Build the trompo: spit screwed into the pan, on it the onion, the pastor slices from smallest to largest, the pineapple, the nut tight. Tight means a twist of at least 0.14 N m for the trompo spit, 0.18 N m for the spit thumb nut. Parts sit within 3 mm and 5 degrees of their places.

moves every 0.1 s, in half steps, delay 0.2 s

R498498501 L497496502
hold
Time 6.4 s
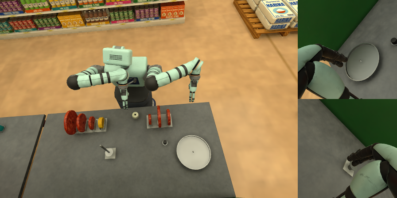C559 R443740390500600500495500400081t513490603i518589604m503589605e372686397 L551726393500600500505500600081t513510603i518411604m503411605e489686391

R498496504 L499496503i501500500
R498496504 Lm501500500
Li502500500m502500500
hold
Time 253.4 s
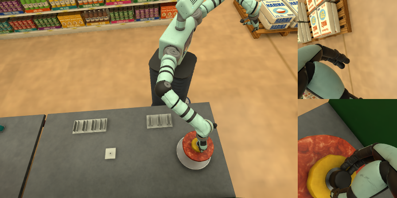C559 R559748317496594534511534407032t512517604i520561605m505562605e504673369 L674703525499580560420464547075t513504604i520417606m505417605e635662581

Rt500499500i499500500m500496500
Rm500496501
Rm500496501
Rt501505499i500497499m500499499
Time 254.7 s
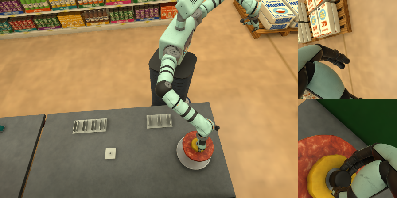C559 R559748317506594534483534408025t512520604i520558605m506557605e504673369 L674703525499580560420464547075t513504604i520417606m505417605e635662581

R495496506500602500500t502513497i499495499m500494498
R495498506500602500500
R496498505501602502500e540506494
R497498507503602501500
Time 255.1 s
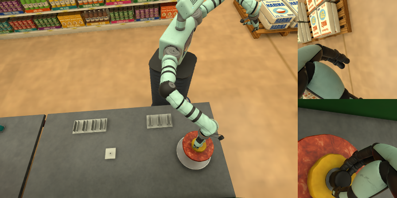C559 R559748318528594519424534445025t512520604i520557605m506558605e509673368 L675703525499580560420464547075t513504604i520417606m505417605e635662581

R497496507500602500500
R497498507500604500500
R499498506500602500500
R499498506500602500500
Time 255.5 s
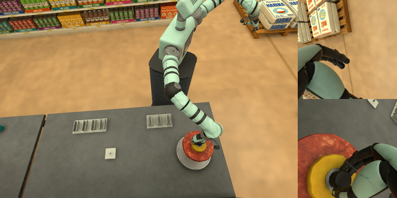C559 R559748318533594494407534516025t511520604i520557605m506557605e516675367 L675703525499580560420464547075t513504604i520417606m505417605e635662581

R501498504501602497500
R501498504501604497500
R502498503500604500500
R501498502500602500500t504514497m499494498e502510499
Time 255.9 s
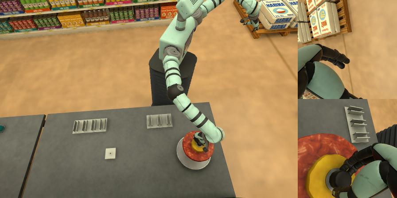C559 R559748318520594472446534577025t511520604i520557605m506557605e520678366 L675703525499580560420464547075t513504604i520417606m505417605e635662581

R501498502499602498500
R502498499499602498500
R502498499499604498500
R502498499499602498500
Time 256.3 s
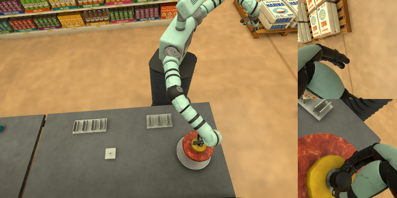C559 R559748318493594466517534592025t511520604i519557605m505557605e519680366 L675703525499580560420464547075t513504604i520417606m505417605e635662581

R499498498499602498500
R499498498499602498500
R498498497499604498500e472482505
R498498497499604498500
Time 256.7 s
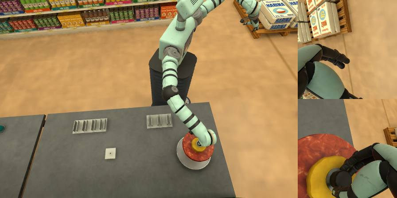C559 R559748318471594481577535553025t512521604i519558605m505558605e513680367 L675703525499580560420464547075t513504604i520417606m505417605e635662581

R498498497499602498500
R496498498499600498500t503512497i499493498
R496498498500586500500
R497498499500560500500
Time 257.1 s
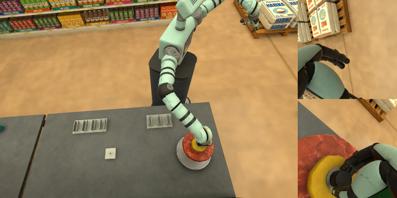C559 R559748318466594507592535483024t512521604i520558605m505558605e507676368 L674703525499580560420464547075t513504604i520417606m505417605e635662581

R497498502499534498500
R497496502499514498500
hold
hold
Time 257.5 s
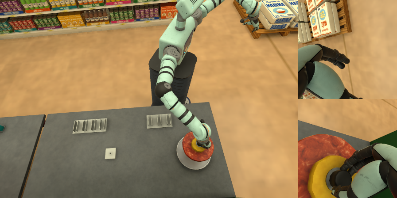C559 R559748317472594519578534448024t513521604i519558605m505558605e504675369 L674703525499580560420464547075t513504604i520417606m505417605e635662581

Rt502508498i500496499m500496499
hold
Rt501508498
hold
R498496504
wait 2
Rt500504500i500498500m500498500
Rt500500501i500499500m500500501
Rt500499500i500501500m500501500
Rt500498500i500502500m500502500
Rt500498499m500503499
Rt500497500i500503500m500503500
Rt500494500i500506500m500506500
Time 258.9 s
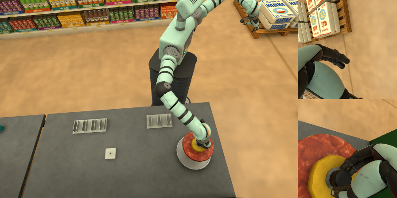C559 R559748318472594519578534448029t513519605i520560605m505560606e503675369 L674703525499580560420464547075t513504604i520417606m505417605e635662581

hold
Ri500503500
hold
hold
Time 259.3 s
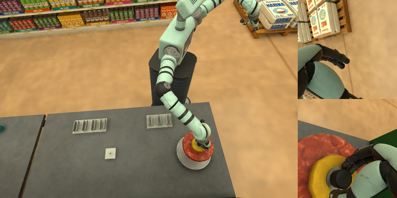C559 R559748318472594519578534448039t513514605i520566605m505565605e503675369 L674703525499580560420464547075t513504604i520417606m505417605e635662581

hold
R498496504500492500500m501500500
R498496504500474500500
R501498504500448500500
R502498506498420501500
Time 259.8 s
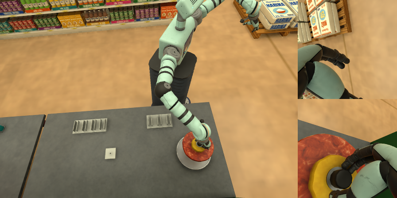C559 R559748318471594518581534452041t513513605i520566605m505566605e503675369 L674703525499580560420464547075t513504604i520417606m505417605e635662581

R500496507498404501500
R498496508500396500500
R497496509500394500500
R496496508498394501500
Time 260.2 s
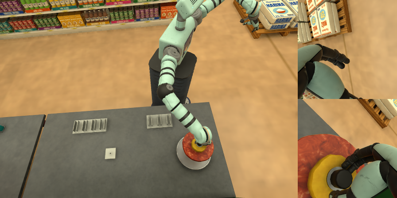C559 R559748318466594497594534509041t513513605i520566605m506566605e507677368 L674703525499580560420464547075t513504604i520417606m505417605e635662581

R496496508498394501500
R495496506500394500500
R493498505501394502500
R493498505499394503500e538498498
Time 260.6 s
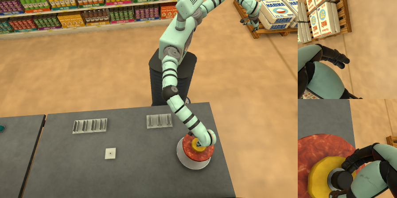C559 R559748318480594473558534574041t513513605i520566605m506566605e513680367 L674703525499580560420464547075t513504604i520417606m505417605e635662581

R495496503498394501500
R494494502498394501500
R493496500498394501500
R493496500498396501500
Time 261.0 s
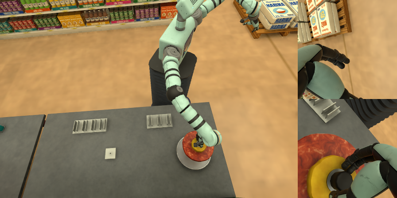C559 R559748318506594467486534593041t513513605i520566605m506566605e519680366 L675703525499580560420464547075t513504604i520417606m505417605e635662581

R494496499498412501500
R497496499500438500500
R498498501500464500500t500505500i500495500m500495500
R499496503500484500500
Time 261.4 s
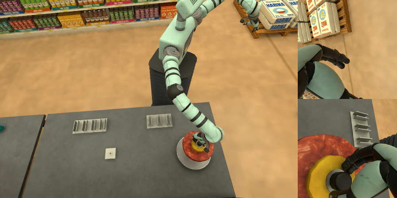C559 R558748318526594478428534561041t513513605i520566605m506566605e519677367 L674703525499580560420464547075t513504604i520417606m505417605e635662581

Rt500505500i500495500m500495500
Rt500505500i500495500m500494500
Ri500495500m500494500
Rt500499500i500495500m500494500
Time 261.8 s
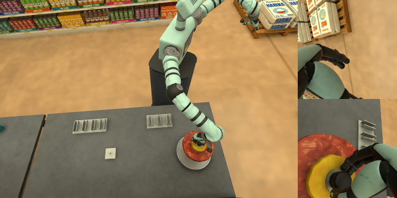C559 R558748318528594482422534552031t513517605i520561605m506561605e519677367 L674703525499580560420464547075t513504604i520417606m505417605e635662581

Ri500495500m500499500
Ri500495500
R498498501t500506499i499500500m499497499
Rt501511498i499498499m499494498
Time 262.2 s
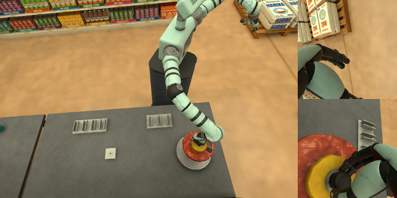C559 R558748318528594482422534552027t513516605i520556605m506557606e519677367 L674703525499580560420464547075t513504604i520417606m505417605e635662581

Rt501513498i499497499
Rm500494498
Ri500496499
Rm500493498
hold
Ri499496499
Rt501512497
hold
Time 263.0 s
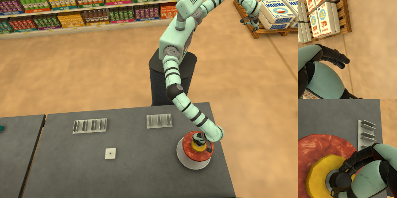C559 R558748318528594482422534552025t513519605i520555605m505556606e519677367 L674703525499580560420464547075t513504604i520417606m505417605e635662581

Rt501513497
Ri499495499m500492497
R499498503499504498500
R499498503499520498500t501514497
R501498502500538500500
R502498503500568500500t501515496i499495498
R503498505497594499500m500491497
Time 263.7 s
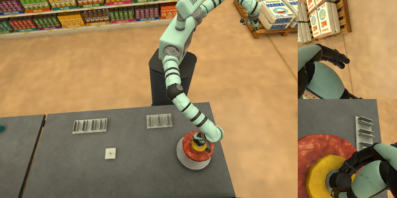C559 R558748318526594478428534560025t512519605i520555605m506557606e519677367 L674703525499580560420464547075t513504604i520417606m505417605e635662581

R504498502499604498500
R504498502500606500500
R504498499500606500500
R503498498499608498500e483500500
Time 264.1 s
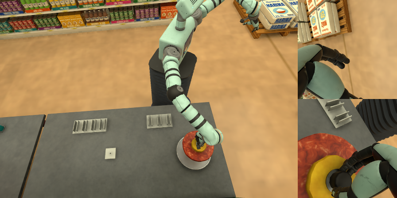C559 R559748318506594467484534593024t512519604i520555605m506557606e520680366 L674703525499580560420464547075t513504604i520417606m505417605e635662581

R502498496497608499500
R502498496497606499500
R499498496499606498500t503514497
R498498494499602498500
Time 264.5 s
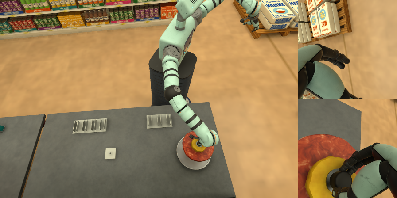C559 R559748318478594473557534575025t511519604i520555605m506558606e516680366 L675703525499580560420464547075t513504604i520417606m505417605e635662581

R498498494499578498500
R498498497499552498500
R496498498498526501500
R494498499498508501500t505514497i499494499m498489496
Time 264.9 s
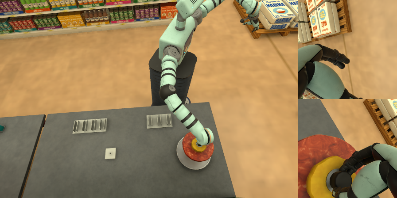C559 R560748318467594492591534524024t511519604i520555605m506558606e510679367 L675703525499580560420464547075t513504604i520417606m505417605e635662581

hold
hold
Rt504510498i499495499m500492497
Rt501503499i500498499m500497499
Rt500499500i500501500m500501500
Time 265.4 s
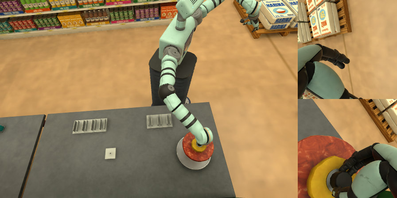C559 R560748318467594495593534516025t511520604i520556605m505558606e508678367 L675703525499580560420464547075t513504604i520417606m505417605e635662581

Rt500499500i500501500m500501500
Rt500498500i500502500m500502500
Rt500497500i499502500m500502500
Rt500494500i499507500m500507500
Rt501493500i499511500m500510499
Ri500511499m500508499
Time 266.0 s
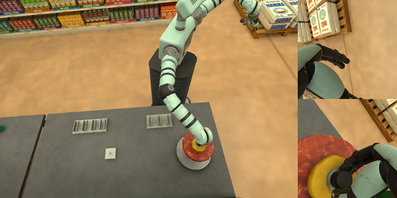C559 R559748318466594494593534516031t511517604i520559605m505561606e508678367 L674703525499580560420464547075t513504604i520417606m505417605e635662581

Rt501498500m500507499
Rt501499500i500509500m500501500
Rt501500500i500501500m500498500
R499496503499498498500i500497501
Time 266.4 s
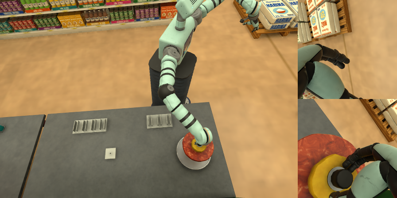C559 R559748318466594494593534516046t512511604i520570605m505570605e508678367 L674703525499580560420464547075t513504604i520417606m505417605e635662581

R498496504495492496500
R496496505488482494500
R495496506480468485500
R494498509473452475500
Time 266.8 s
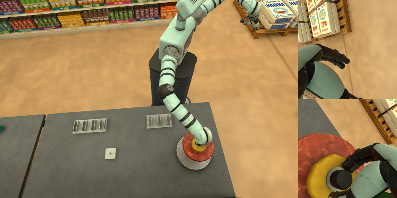C559 R559748318469594490592533520045t512511604i520569605m505568605e507678368 L675703525499580560420464547075t513504604i520417606m505417605e635662581

R491498508473442468500
R490500507473436465500
R491500504475434461500
R490502502480434458500
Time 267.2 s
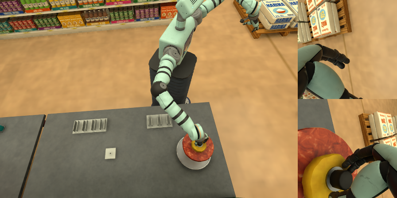C559 R559749318497593464584522549044t513511604i520568606m505568605e498675370 L674703525499580560420464547075t513504604i520417606m505417605e635662581

R490502500485432457500
R492502498489432456500
R492502496493436459500
R493502497497442463500e557568477
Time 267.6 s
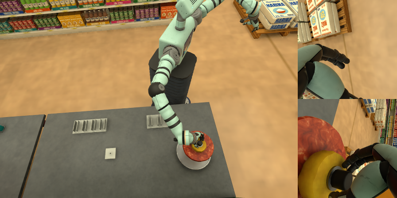C559 R558749318545581463555508583044t513511604i520568606m505568605e495678371 L674703525499580560420464547075t513504604i519417606m505417605e635662581

R497502499498456472500
R500498500499472484500t500503500i500497499m500498500
R499498503500488493500t500505500i500495499m500495500
Ri500495500
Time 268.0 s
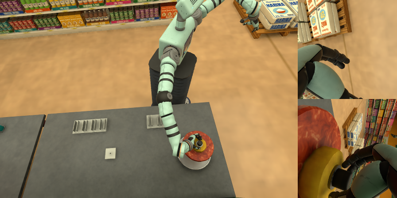C559 R558750318574566484520500598044t513511604i520568606m505568605e505691367 L674703524499580560420464547075t513504604i520417606m505417605e635662581

Rt500504500i500496500m500496500
R498496504t500504500i500496500m500496500
Ri500496500m500496500
Rt500503500i500496500m500496500
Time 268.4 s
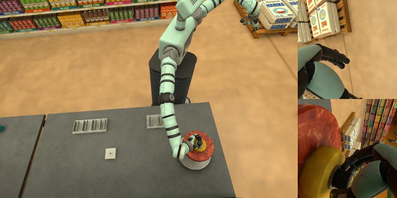C559 R558750318576564487518500598034t513516604i520562605m505562605e508695366 L674703525499580560420464547075t513504604i520417606m505417605e635662581

Rt500504500i500496500m500496500
Ri500496500m500501500
Rt500504500i500496500
Rt500499500i500497500
